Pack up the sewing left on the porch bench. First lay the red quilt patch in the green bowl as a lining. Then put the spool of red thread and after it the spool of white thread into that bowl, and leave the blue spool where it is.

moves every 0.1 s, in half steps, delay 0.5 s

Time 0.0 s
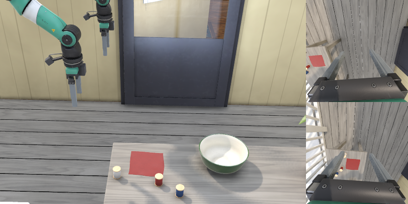C534 R437687526500600500501500600080e394583531 L454687630500600500502500600080e412581631

hold
B500500502
B500499508
B499498516
B499497525
B498496533
B498495540
B498494547
B498493554
B497492560
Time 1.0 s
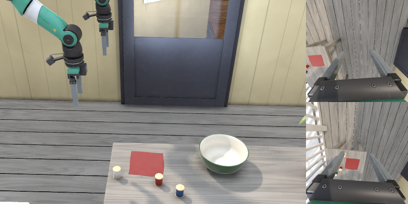C534 R439687527500600500499500600080e395583531 L453687631500600500499500600080e411581631

B497491565
B497491570
B497490575
B497490578
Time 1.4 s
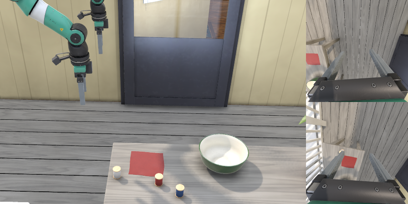C534 R444687530500600500488500599080e400583529 L446687635500600500488500599080e404581630

B497489581
B497489583
B497489584
B496489584
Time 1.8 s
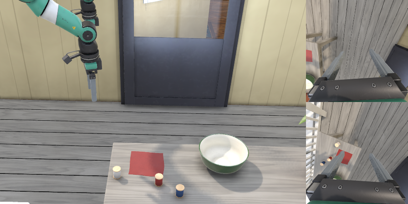C534 R451687537500600500469500595080e409583527 L433687640500600500469500595080e393581627

B496489583
B497490582
B497490580
B497490577
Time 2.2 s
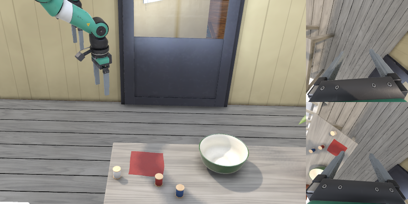C534 R459687547500600500447500585080e420583528 L417687643500600500447500585080e381581621

B497490573
B497491569
B497492564
B498493558
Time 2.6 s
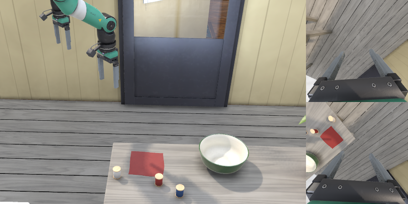C534 R465687559500600500428500569080e432583531 L400687641500600500428500569080e371581611

B498493551
B498494544
B498495537
B499496530
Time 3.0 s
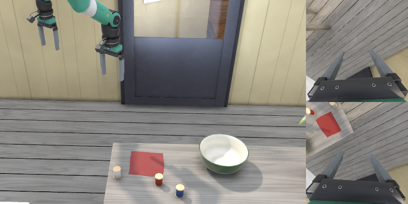C534 R467687570500600500414500551080e441583536 L385687637500600500414500552080e364581601

B499497522
B499499514
hold
hold
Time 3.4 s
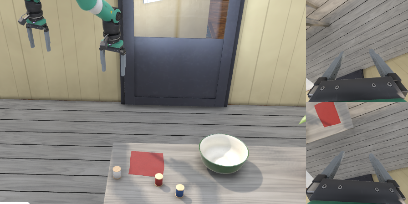C534 R467687578500600500407500537080e446583540 L376687631500600500407500537080e360581593

hold
hold
hold
R500500502
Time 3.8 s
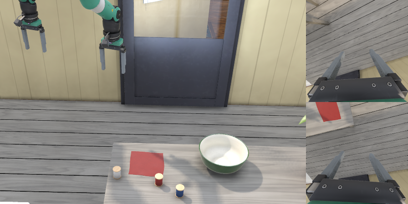C534 R466687582500600500405500531080e449583543 L372687629500600500405500531080e359581589

R499500508504502501500
R498498520510508502500
R500496535520514502500
R503492553530520503500
R508488570538528503500
R517478586548536503500
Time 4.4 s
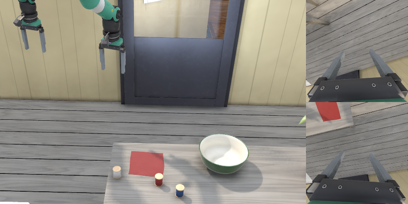C534 R466687582500600500405500531080e449583543 L372687629500600500405500531080e359581589

R529464599557546502500
R547448604565554501500
R569430604569564498500
R597410594576574495500
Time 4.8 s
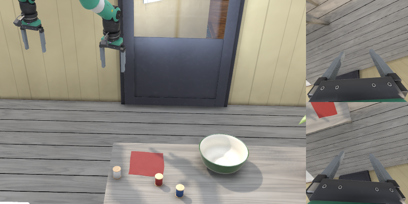C534 R466687587499600509407496536080e448583542 L372687629500600500405500531080e359581589

R625392575578584494500
R651376541581596490500
R675364497582606486500
R690356447582616484500
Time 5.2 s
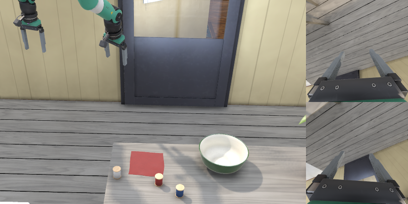C534 R469682602502593536417482553080e447583540 L372687629500600500405500531080e359581589

R697352389580626482500
R696350326581638480500
R680348264583650480500
R646352207589662479500
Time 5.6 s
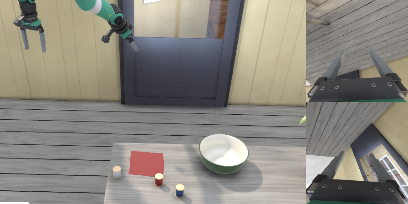C534 R486667615527571565444457571080e444582537 L372687629500600500405500531080e359581589

R595372170599670483500
R537416169608670489500
R485472207615660494500
R452524268618644497500
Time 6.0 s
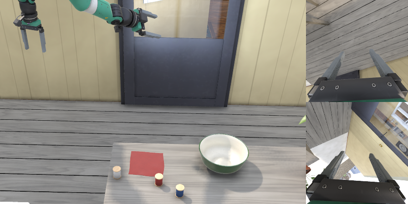C534 R517643604573539557487427567080e440581533 L371687629500600500405500531080e359581589

R436562334619630495500
R434580391617616492500
R436586436611608491500
R442582469603600492500
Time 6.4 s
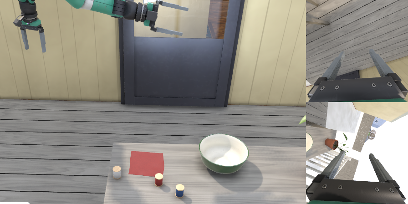C534 R537622557598519490520403515080e434580532 L372687629500600500405500531080e359581589

R450572495595592492500
R459560515587582493500
R467548527578574494500
R476538534568564494500
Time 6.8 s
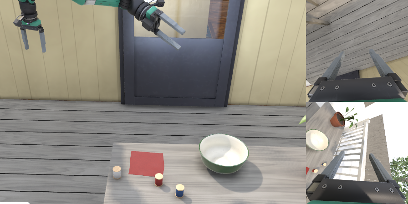C534 R530628525572542444503419442080e434581536 L372687629500600500405500531080e359581589

R483528538558554496500
R487520536549544497500
R492512531539536499500
R495506526531526499500
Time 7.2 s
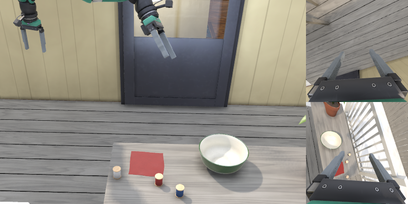C534 R521640521544571445462460417080e438582540 L372687629500600500405500531080e359581589

R497504518520518500500
hold
hold
hold
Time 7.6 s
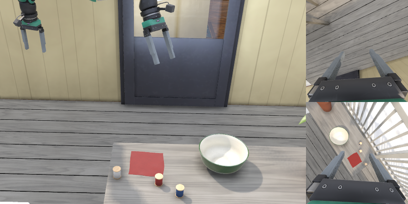C534 R518646527530587461435489425080e440582542 L372687629500600500405500531080e359581589

hold
hold
R500504500 L500504500e500504500
R500512500e500512500 L500512500e500512500
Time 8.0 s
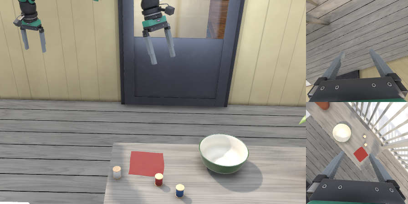C534 R517646530527592470426500433080e441582543 L372687629500600500405500531080e359581589

R500520500e500522500 L500520500e500522500
R500528500e500530500 L500530500e500530500
R500536500e500538500 L500538500e500538500
R500546500e500546500 L500546500e500546500
R500554500e500552500 L500554500e502552502
R500562500e502556500 L500562500e503554509
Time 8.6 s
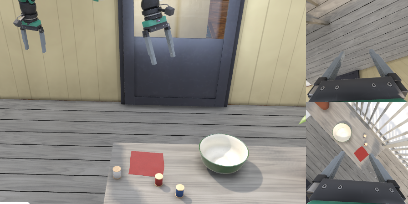C534 R517647530526592471426500433080e441583543 L372688629500600500405500531080e359582589

R500566500e502556500 L500566500e504554513
R500566500e502556500 L500566500e504554513
R500560500e500556500 L500560500e501556506
R500558500e500556500 L500558500e501556504
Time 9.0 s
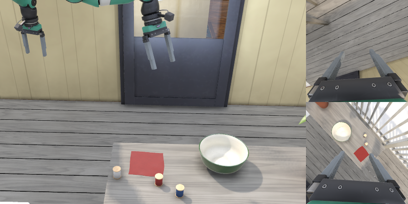C534 R517653530526592471426500433080e441588543 L371693629500600500405500531080e359587589

R500558500e500556500 L500558500e502556502
R500558500e500556500 L500558500e502556502
R500554500e500556500 L500554500e498558498
R500556500e500556500 L500556500e500556500
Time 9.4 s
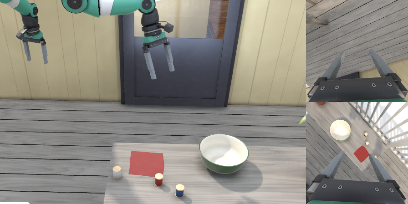C534 R517663530526592471426500433080e442597543 L371703628500600500405500531080e359595591

R500554500e500556500 L500554500e498556498
R500558500e500556500 L500558500e502556502
R500556500e500556500 L500556500e500556500
R500554500e500556500 L500556500e500556498
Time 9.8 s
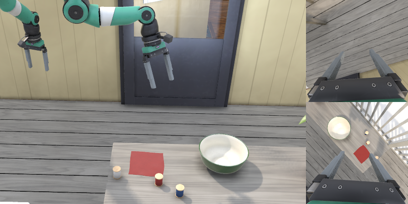C534 R517672530526592471426500433080e442606543 L371713629500600500405500531080e359604591

R500552500e500556500 L500554500e499558496
R500556500e500556500 L500556500e500556500
R500558500e500556500 L500556500e500556500
R500558500e500556500 L500556500e500556500
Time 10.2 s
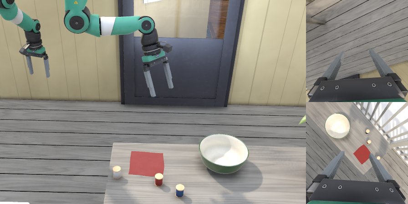C534 R517681530526592471426500433080e442615543 L372721629500600500405500531080e359613591

R500554500e500556500 L500556500e500556498
R500554500e500556500 L500554500e498556498
R500554500e500556500 L500554500e498556498
R500558500e500556500 L500556500e500556502
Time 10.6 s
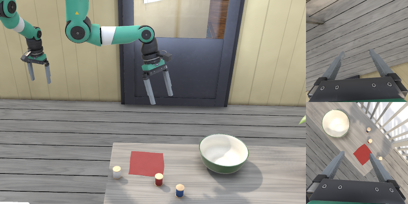C534 R517690530526592471426500433080e442624543 L371730629500600500405500531080e359622591

R500556500e500556500 L500558500e500556502
R500554500e500556500 L500556500e500558498
R500556500e500558500 L500556500e500558500
R500556500e500556500 L500554500e498558498
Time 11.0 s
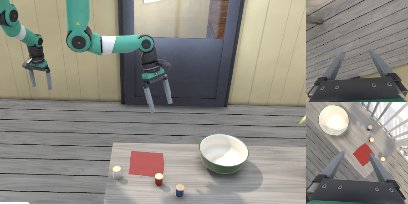C534 R517699530526592471426500433080e442633543 L371739629500600500405500531080e359631591

R500558500e500556500 L500556500e500556500
R500556500e500556500 L500558500e500556502
R500556500e500556500 L500558500e500556502
R500556500e500556500 L500556500e500556500
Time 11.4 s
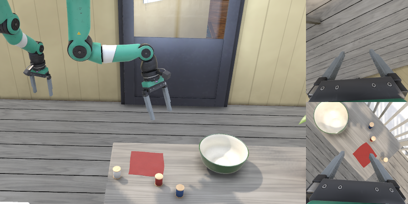C534 R517708530526592471426500433080e442642543 L371748629500600500405500531080e359640591

R500556500e500556500 L500554500e500556498
R500556500e500556500 L500556500e500556500
R500556500e500556500 L500556500e500556500
R500556500e500556500 L500556500e500556500
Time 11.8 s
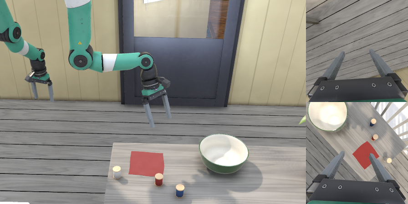C534 R517717530526592471426500433080e442651543 L371757629500600500405500531080e359649591

R500556500e500556500 L500556500e500556500
R500554500e500556500 L500554500e498556498
R500554500e500556500 L500556500e500556498
R500552500e500556500 L500554500e499558496
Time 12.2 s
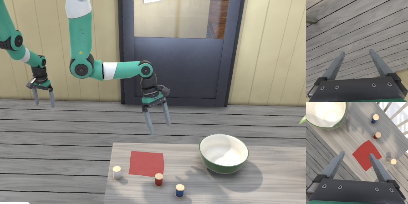C534 R517726530526592471426500433080e442660543 L371766629500600500405500531080e359658591

R500548500e500556500 L500550500e496560489
R500542500e500554500 L500542500e495558483
R500534500e500544500 L500532500e496546487
R500526500e500530500 L500524500e497532493
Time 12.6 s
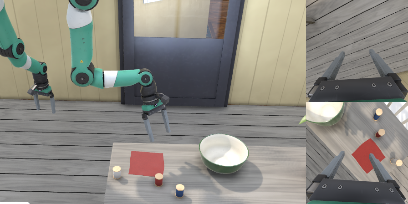C534 R517735530526592471426500433080e442669543 L371775629500600500405500531080e359667591

hold
hold
hold
hold
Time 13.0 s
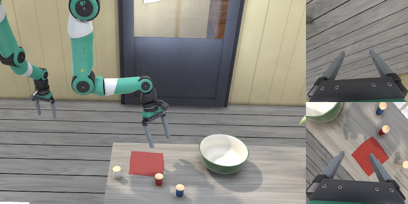C534 R517742530527592471426500433080e442678543 L371783629500600500405500531080e359676590

R500506500500500500462
R498522498
R498542498
R496556497
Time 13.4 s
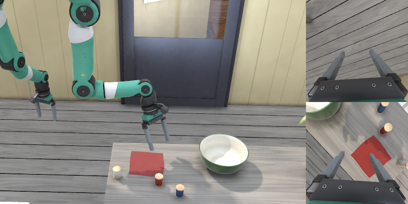C534 R517745530526592471426500433080e441681543 L372786629500600500405500531080e359680589

R498560498
R498556500
R500548500
R498538500
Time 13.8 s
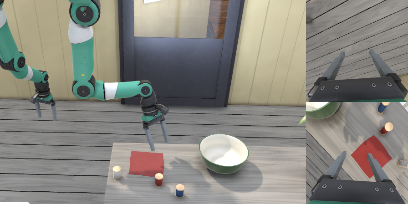C534 R517747530526592471426500433062e442681543 L372786629500600500405500531080e359680589

R500528500
R500518500
R500510500500502500500
R498506502500502500490
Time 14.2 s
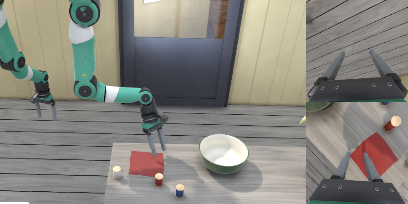C534 R517756530526592470426500433042e443682543 L371786629500600500405500531080e359680589

R498506502502500500490
R498506502502500500490
R498506500502500500490
R498506500500500500490
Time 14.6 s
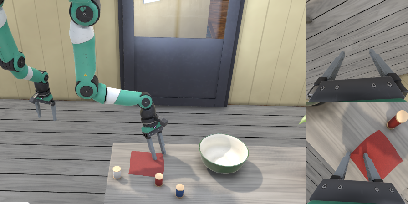C534 R517760530526592470426500433042e444682543 L372786629500600500405500531080e359680589

R498506500500500500490
R498506502500500500490
R498506502500500500490
R498506502500500500494
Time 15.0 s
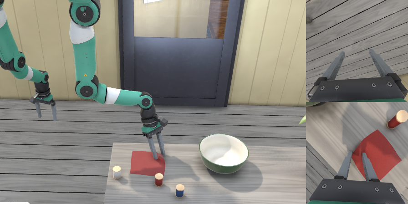C534 R517760530526592471425500433032e444682543 L372786629500600500405500531080e359680589

R498506502502500502494
R498506500502500502495
hold
R498504502
